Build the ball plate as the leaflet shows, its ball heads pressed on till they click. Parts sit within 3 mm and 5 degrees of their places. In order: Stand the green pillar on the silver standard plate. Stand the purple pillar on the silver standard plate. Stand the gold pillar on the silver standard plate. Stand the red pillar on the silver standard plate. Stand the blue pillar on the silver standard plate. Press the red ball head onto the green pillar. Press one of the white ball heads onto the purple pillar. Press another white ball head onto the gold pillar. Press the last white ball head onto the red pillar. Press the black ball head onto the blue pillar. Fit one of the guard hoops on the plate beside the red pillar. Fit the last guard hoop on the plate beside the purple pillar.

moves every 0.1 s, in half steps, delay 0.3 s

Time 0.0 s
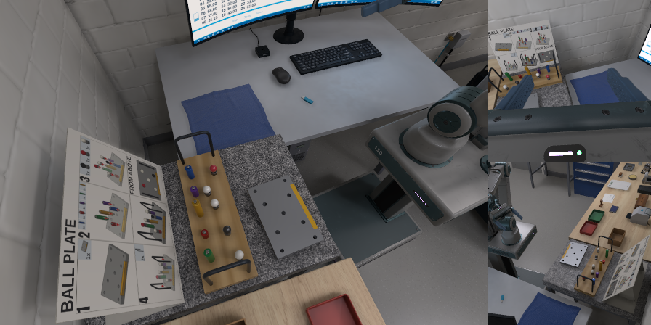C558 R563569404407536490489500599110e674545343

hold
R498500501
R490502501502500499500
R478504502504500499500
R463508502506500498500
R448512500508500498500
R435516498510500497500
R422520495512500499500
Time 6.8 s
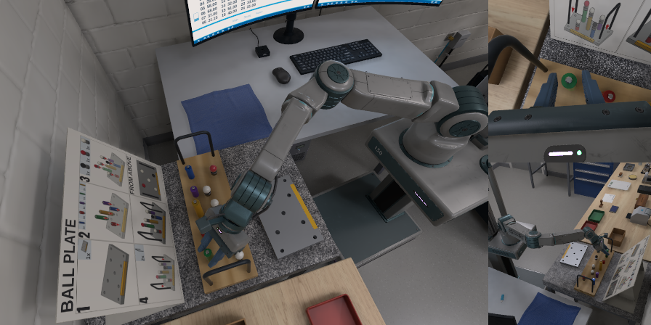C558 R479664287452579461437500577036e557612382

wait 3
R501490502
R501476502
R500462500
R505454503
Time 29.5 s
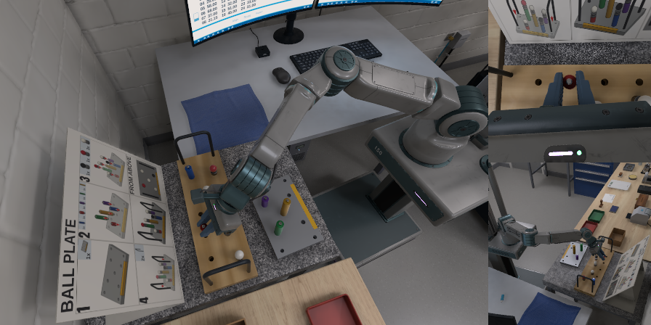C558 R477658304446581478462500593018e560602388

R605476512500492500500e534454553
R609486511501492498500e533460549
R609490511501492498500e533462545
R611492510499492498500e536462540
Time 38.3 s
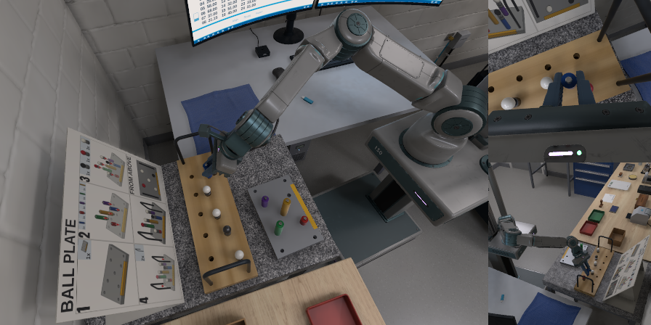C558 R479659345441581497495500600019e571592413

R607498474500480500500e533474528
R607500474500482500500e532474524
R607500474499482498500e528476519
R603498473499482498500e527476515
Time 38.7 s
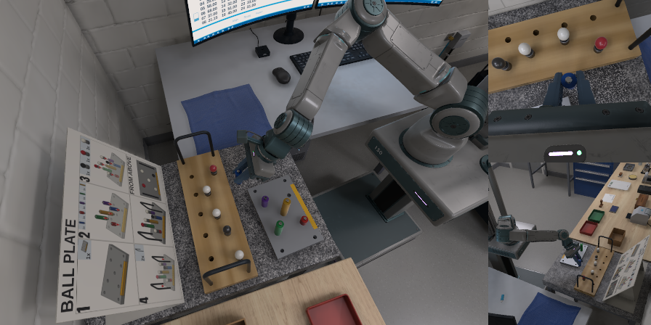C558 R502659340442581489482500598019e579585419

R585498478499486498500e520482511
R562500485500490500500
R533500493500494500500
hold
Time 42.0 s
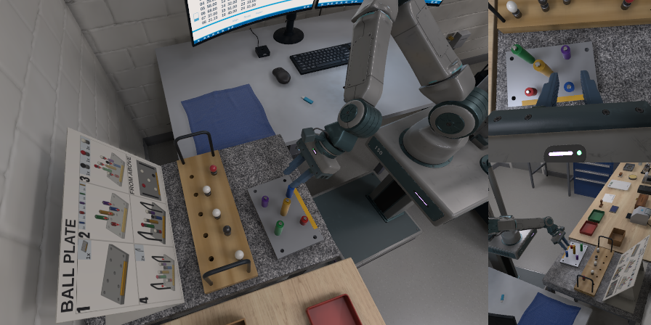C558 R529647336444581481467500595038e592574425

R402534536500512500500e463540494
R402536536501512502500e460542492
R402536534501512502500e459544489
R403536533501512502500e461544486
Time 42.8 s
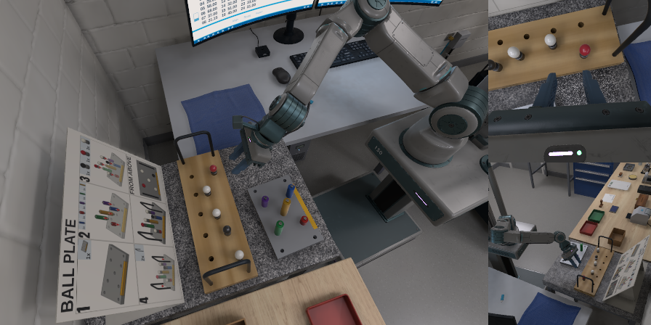C558 R489657351442581490483500599038e577590422

R481506507501502502500
hold
hold
hold
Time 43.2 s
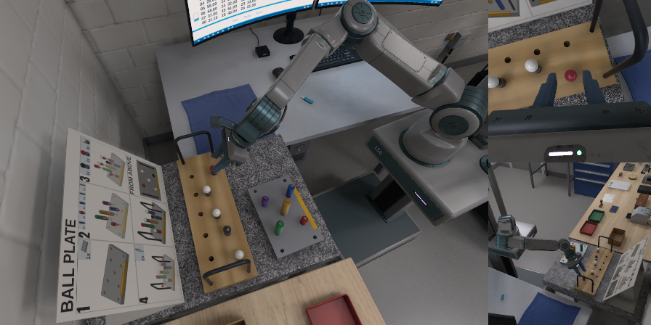C558 R479661354442581492487500599038e574595420

R493520498
R487540497
R484546496
R487536497
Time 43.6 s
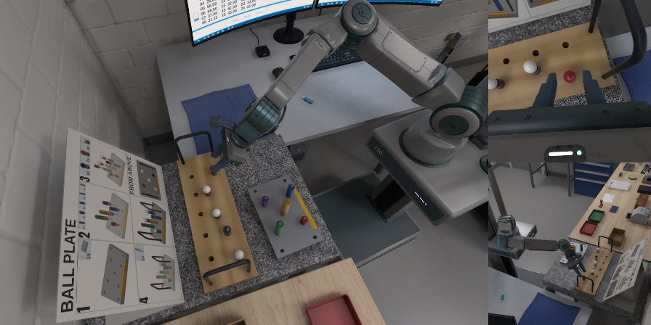C558 R479662354441581493487500599038e573595420

R494520500
R498506499
hold
R500500500500500500462
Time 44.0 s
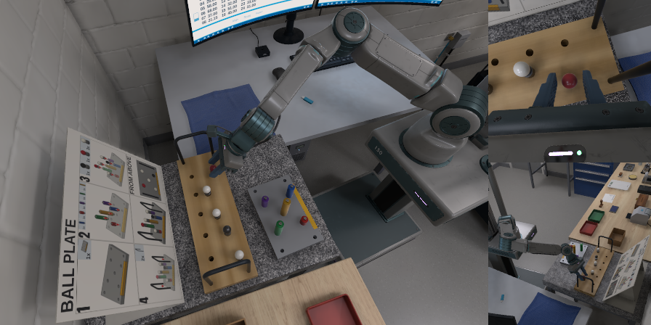C558 R476670354441581493487500599038e570600418

hold
hold
hold
hold
hold
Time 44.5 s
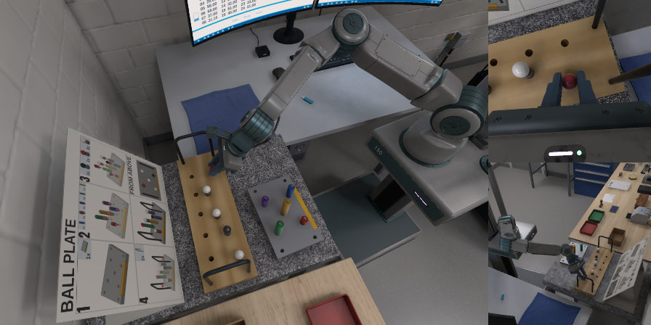C558 R476670354441581493487500599021e570600418

R500488500
R505474495e505492503
R524468475500494500500
R546470450500488500500
R560468431500484500500
R566466423500484500500e507472488
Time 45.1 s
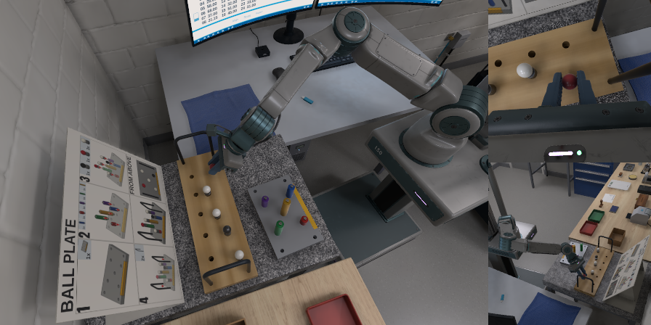C558 R478666352441581492486500599021e571598418

R568466423500484500500
R568466423499484498500
R568466423499482498500
R568466423500482500500e504476478
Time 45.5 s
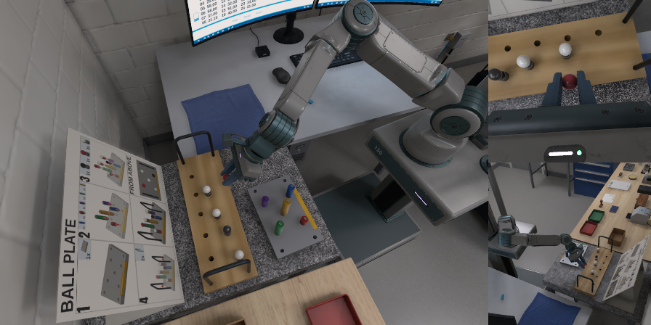C558 R491659336442580485475500597021e573591415

R568466425500482500500e502480477
R568466425500484500500e501478473
R568466425500484500500e501476468
R565472428500484500500e499480467
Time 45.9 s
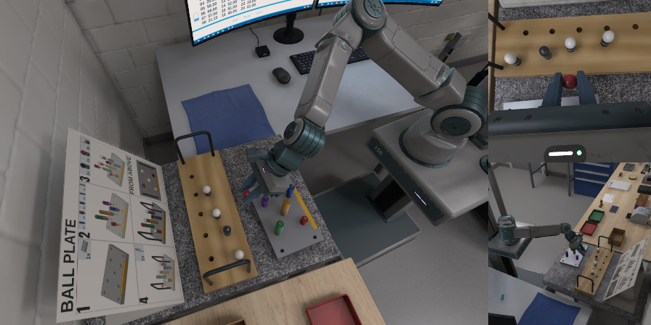C558 R505652320445581478462500593021e574585410

R547490447500488500500
R528508467500492500500
R511512487
hold
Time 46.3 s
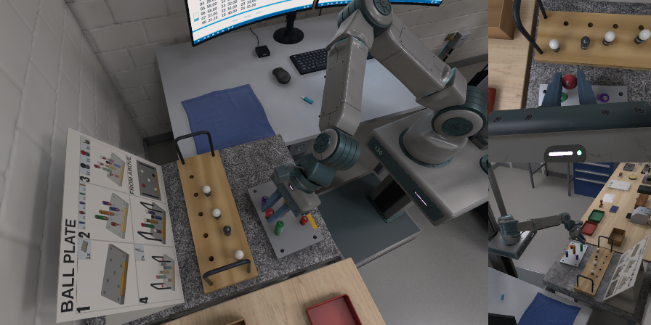C558 R518647305448580472453500588021e574581404

hold
hold
hold
R510504506
R517510510
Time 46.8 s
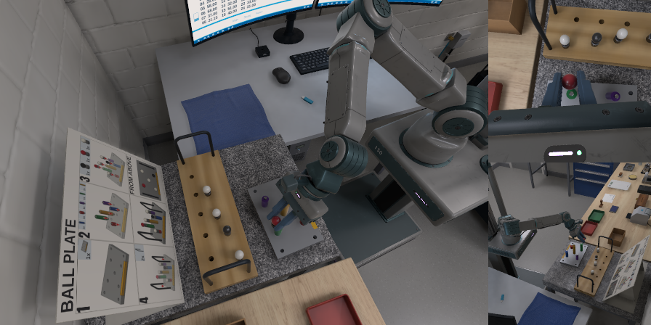C558 R520648303448581471451500587021e573582403

R520510511
R514510506
R507508504
R502510501
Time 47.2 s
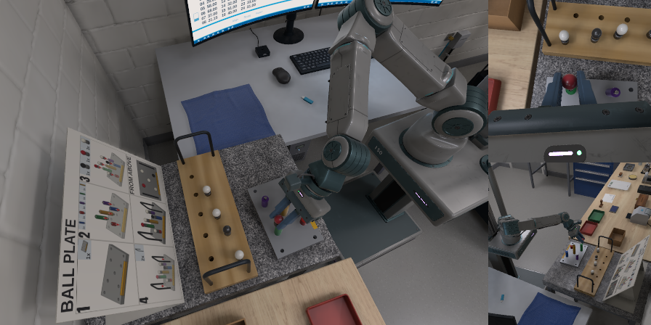C558 R522650305448580471451500587021e574581404

R500514500
R500518500
R500522500
R500526500499500498500
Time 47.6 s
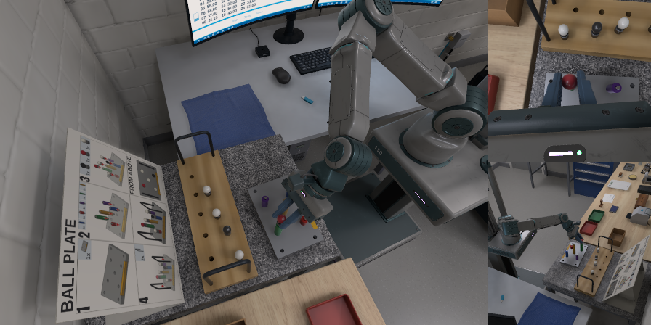C558 R523652305448580471451500587021e574581404

hold
R500516500
hold
hold
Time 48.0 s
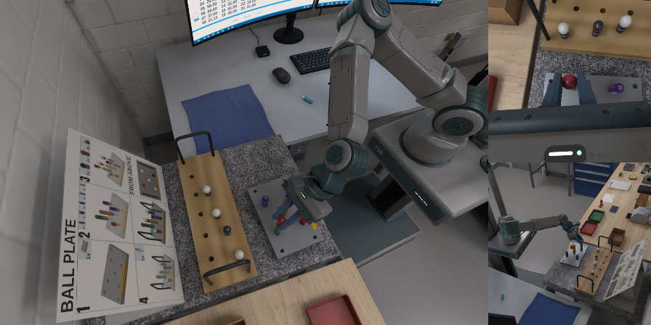C558 R523654305447580470451500587021e573582405

R498510501
R498504501501500498513
hold
R500502500
hold
R500494500e499504502
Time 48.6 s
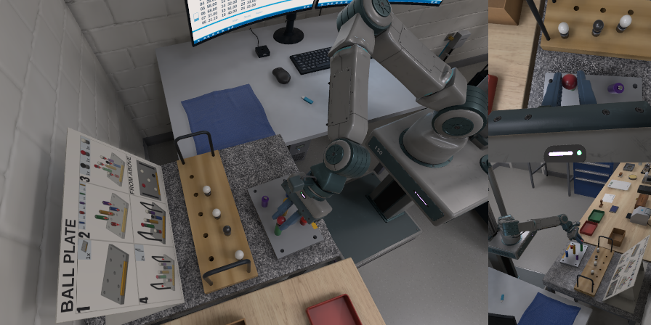C558 R523654305448580471451500587034e573582404

R496474501e504496505
R488454503500502500504e512486505
R464450512500504500500
R437464520500508500500
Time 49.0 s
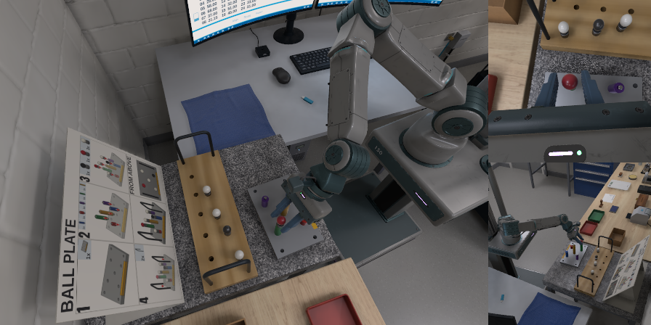C558 R523653305448580471451500587034e574582405

R416496528499510498500
R410524527500512500500
R410538527500512500500e471542492
R412542527500512500500e471546492
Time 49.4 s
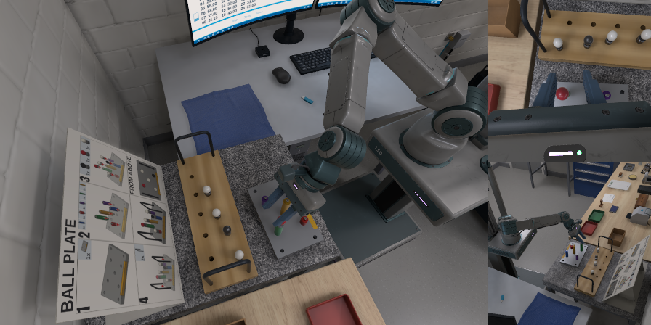C558 R514645309447580473455500589038e574582405

R413542529501512502500e472546489
R418542527501510502500
R442540516501506502500
R467538509498504501500
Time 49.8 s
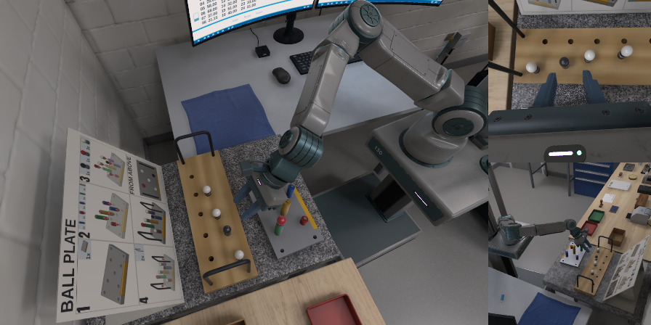C558 R495653315446581478463500593038e568591403

R487524504
hold
R502500499501500502500
hold
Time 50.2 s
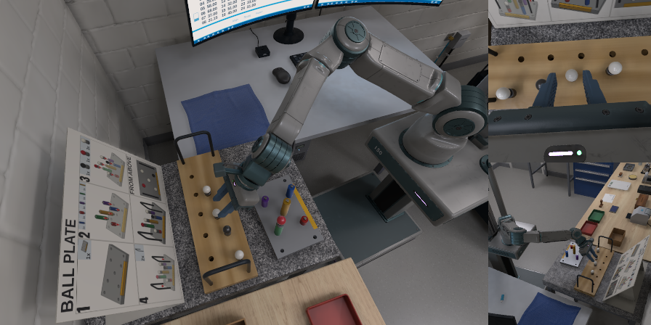C558 R484661318444581480467501594038e565597402

hold
R493520498
R486540496
R486546494
